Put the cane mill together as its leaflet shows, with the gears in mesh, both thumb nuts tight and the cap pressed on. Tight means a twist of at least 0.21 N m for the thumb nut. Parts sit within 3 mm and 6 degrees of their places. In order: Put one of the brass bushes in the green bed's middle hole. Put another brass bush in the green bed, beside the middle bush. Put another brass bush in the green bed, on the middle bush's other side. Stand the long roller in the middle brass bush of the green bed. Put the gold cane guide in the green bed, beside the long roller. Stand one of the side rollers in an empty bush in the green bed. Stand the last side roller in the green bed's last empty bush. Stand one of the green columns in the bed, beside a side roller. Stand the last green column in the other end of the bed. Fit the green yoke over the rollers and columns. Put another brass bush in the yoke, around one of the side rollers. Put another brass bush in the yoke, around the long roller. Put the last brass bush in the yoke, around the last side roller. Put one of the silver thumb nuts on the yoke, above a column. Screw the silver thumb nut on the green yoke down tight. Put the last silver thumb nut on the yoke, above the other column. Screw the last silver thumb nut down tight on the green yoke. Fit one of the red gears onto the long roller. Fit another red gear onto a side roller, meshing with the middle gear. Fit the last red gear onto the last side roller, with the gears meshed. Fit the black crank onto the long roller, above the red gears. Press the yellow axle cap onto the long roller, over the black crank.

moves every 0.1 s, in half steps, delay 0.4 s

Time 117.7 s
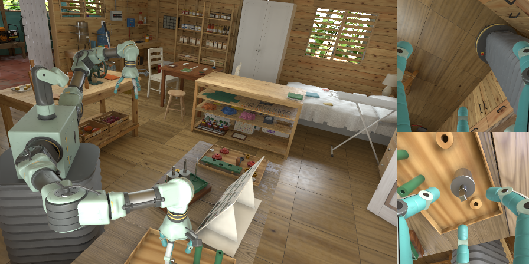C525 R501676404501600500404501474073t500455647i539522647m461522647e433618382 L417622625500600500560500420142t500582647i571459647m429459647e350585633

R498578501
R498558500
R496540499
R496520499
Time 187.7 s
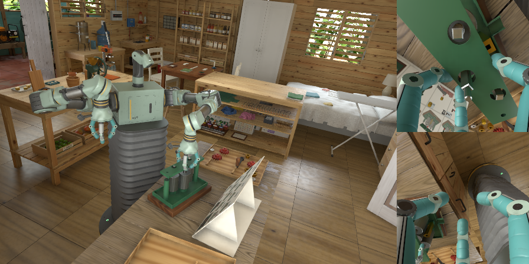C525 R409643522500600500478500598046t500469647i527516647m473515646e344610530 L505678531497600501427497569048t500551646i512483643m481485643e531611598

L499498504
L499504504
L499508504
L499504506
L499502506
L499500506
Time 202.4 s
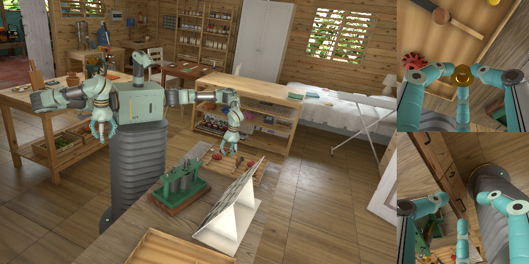C525 R409643523500600500479500598046t500469647i527516647m473515646e344610531 L568693600500600500554501416027t500520646i519490647m480489646e564627671

B493508455
B496505473
Li478511488m522511489
hold
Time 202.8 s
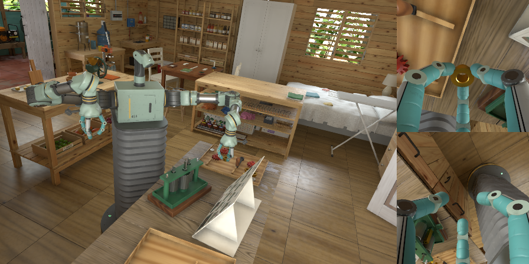C525 R390643532500600499495501600046t500469647i527516647m473515646e328610551 L560693582500600500539500408027t500520646i519490647m480489646e569627652

L498498500
hold
L497496505498500500500
hold
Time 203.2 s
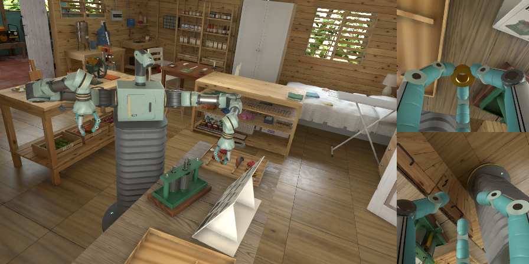C525 R386643535500600499500501600046t500469647i527516647m473515646e324610557 L558693577500600501535501406027t500520646i519489647m480489646e569627646

hold
hold
L500496500
hold
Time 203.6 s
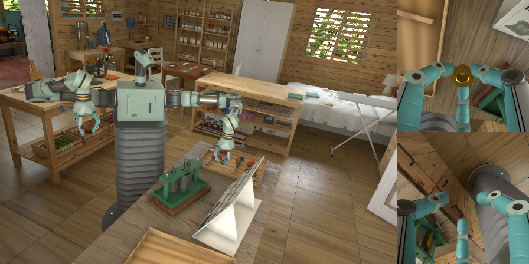C525 R386643535500600499500501600046t500469647i527516647m473515646e324610557 L558693577500600500535500406027t500520646i518489647m480489647e569627646

hold
hold
L485486494500496500500
L469474484500490500500
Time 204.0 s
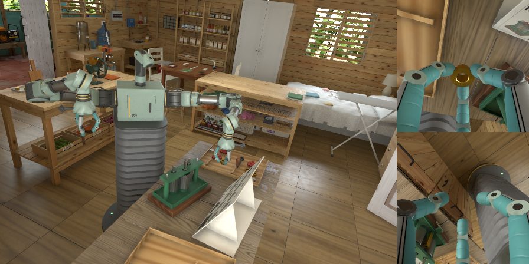C525 R386643535500600500500500600046t500469647i527516647m473515646e324610557 L558693577500600500535500406027t500520646i518489647m480489647e569627646

L444454468500482500500
L426440456500474500500
L408426445500468500500
L399418439500464500500
L394414436500464500500
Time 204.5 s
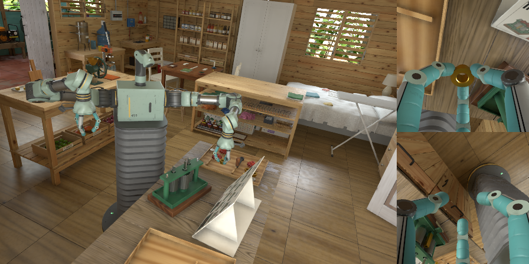C525 R386643535500600499500501600046t500469647i527516647m473515646e324610557 L556692576500600500537500407027t500520646i518489647m480489647e569626645

L394416434500464500500
L392422434500462500500
L390430433500462500500
L395446438500462500500
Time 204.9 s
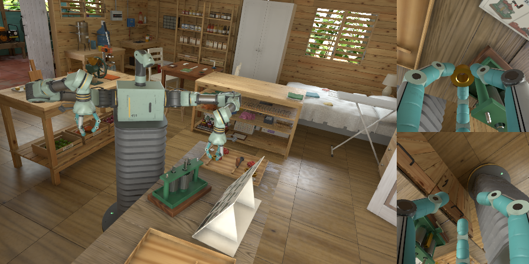C525 R386643535500600500500500600046t500469647i527516647m473515646e324610557 L541680567500600500553500415027t500520646i518489647m480489647e565620633

L404462446500466500500
L433492464500476502500t500484492i479512488m522510489
L462516479500486502500
L487522493
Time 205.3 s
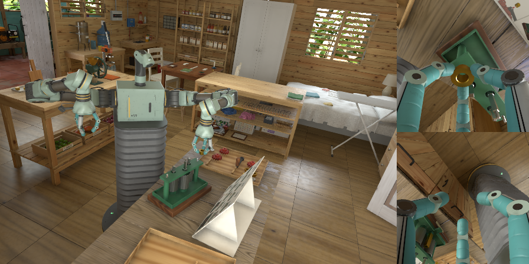C525 R386643535500600499500501600046t500469647i527516647m473515646e324610557 L520665553500600500574500432027t500520646i518489647m480489647e553611612

L498510500498498500500
hold
hold
hold
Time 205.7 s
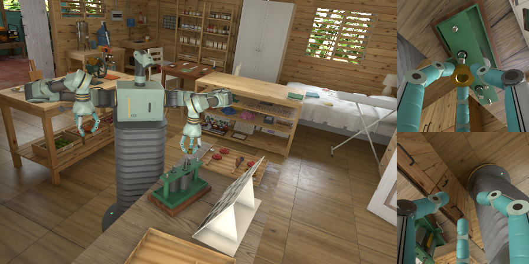C525 R385643535500600500500500600046t500469647i527516647m473515646e324610557 L508664546500600501582501443027t500520646i519489647m481488647e548610604

hold
hold
L501498504
L503498505
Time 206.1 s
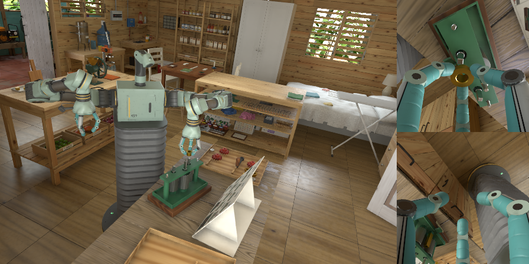C525 R386643535500600499500501600046t500469647i527516647m473515646e324610557 L508665546500600500583500444027t500520646i519489647m481488647e548611604

hold
hold
hold
L503510507
L505522512
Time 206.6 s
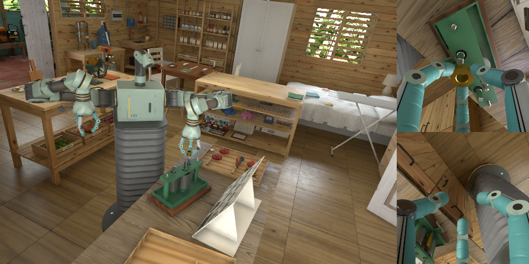C525 R385643535500600500500500600046t500469647i527516647m473515646e324610557 L508665546500600500583500444027t500520646i519489647m481488647e548611604

L505528512
L504520507
L501516502
L500512502
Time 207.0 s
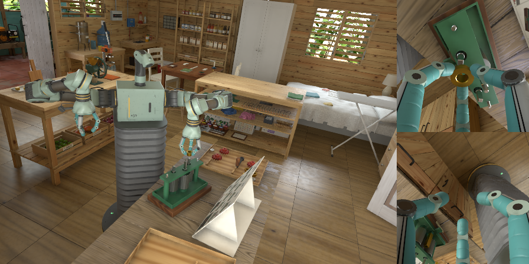C525 R385643535500600500500500600046t500469647i527516647m473515646e324610557 L509667546500600500583500444027t500520646i519489647m481488647e549613604

L498508501
hold
hold
hold
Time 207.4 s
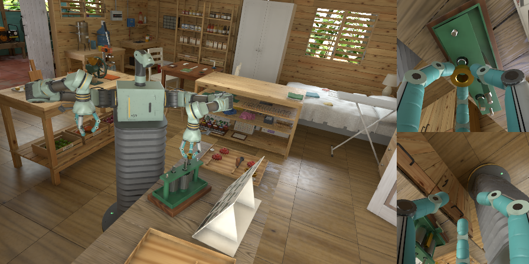C525 R386643535500600500500500600046t500469647i527516647m473515646e324610557 L509671547500600500583500444027t500520646i519489647m481488647e550615605

L501510502
L501522502
L500530502
L500528500
L500522500
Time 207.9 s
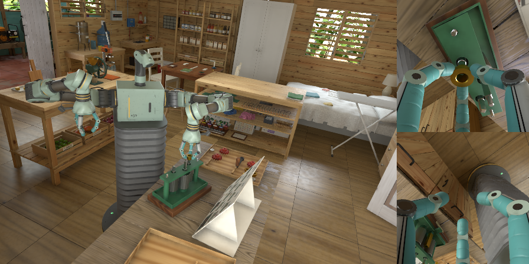C525 R385643535500600500500500600046t500469647i527516647m473515646e324610557 L509672547500600500583500444027t500520646i519489647m481488647e550615604

L500518502
L499514504t500485493i478512488m521512489
L499512504
hold
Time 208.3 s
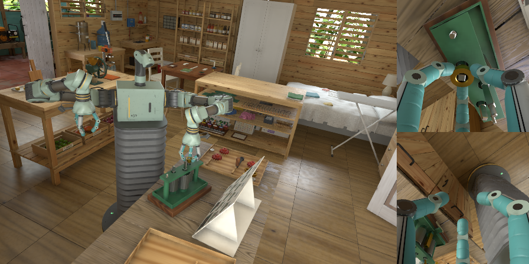C525 R385643535500600500500500600046t500469647i527516647m473515646e324610557 L509677546500600500583500444027t500520646i519489647m481488647e550619604

L501504502
hold
hold
hold
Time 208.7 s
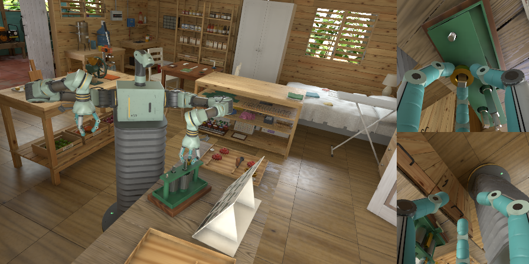C525 R385643535500600499500501600046t500469647i527516647m473515646e324610557 L509680547500600500583500444027t500520646i519489647m481488647e550620604

L500500502
L500504502t500489495i483509491m516509492
Lt500496499i494503498m506503498
Lt500501500i501500500m499500500
Lt500502500i502499500m498499500
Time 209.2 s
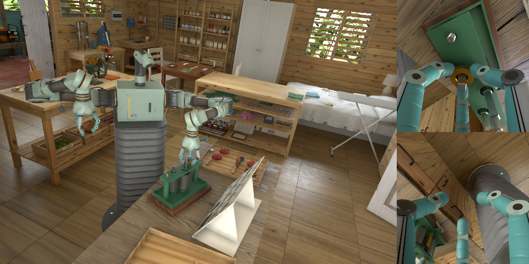C525 R385643535500600500500500600046t500469647i527516647m473515646e324610557 L509680547500600500583500444027t500520646i519489647m481488647e550621604

Lt500503499i503498500m497498500
Lt500504500i503498500m497498500
Lt500506500i506497500m495497500
Li506497500m495497500
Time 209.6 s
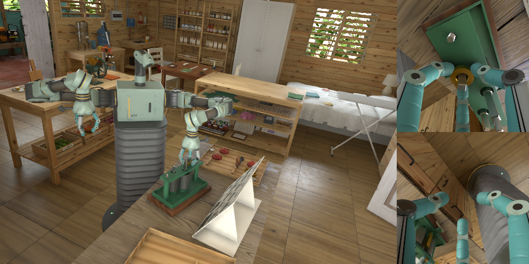C525 R385643535500600499500501600046t500469647i527516647m473515646e324610557 L509681547500600500583500444030t500522646i520488647m479488647e550621604

Li506497500m495498500
hold
L499496504i503498501m497499501
L500482502i501500501m499500501
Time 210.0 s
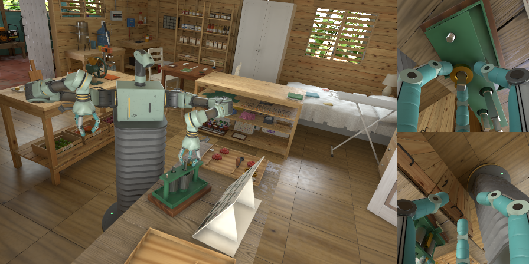C525 R386643535500600500500500600046t500469647i527516647m473515646e324610557 L509681546500600500583500444038t500527646i523487646m477486646e550621604

L503462503t500496499i495503499m505503499
L515434508500502500500t500491498i488507496m512507496
L533420516500506500500t500488496i484509493m516509493
L573434532500512500500t500504501i503498501m497498501
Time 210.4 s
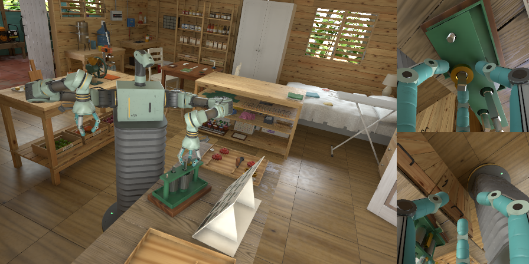C525 R385643535500600500500500600046t500469647i527516647m473515646e324610557 L509681547500600500583500444045t500529646i527484646m473485646e550621604

L608466546500516500500
L635502556500518500500t500509503
L642526560500520500500
L640540560500520500500
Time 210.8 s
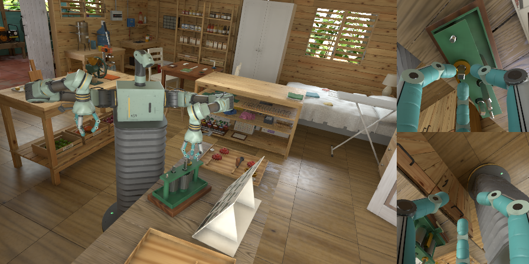C525 R385643535500600500500500600046t500469647i527516647m473515646e324610557 L514669549500600500581500441021t500520644i516491642m485491642e552614609

L634544560500520500500
L631542562500520500500
L631540564500520498500e526522574
L631540564500520498500e520520564
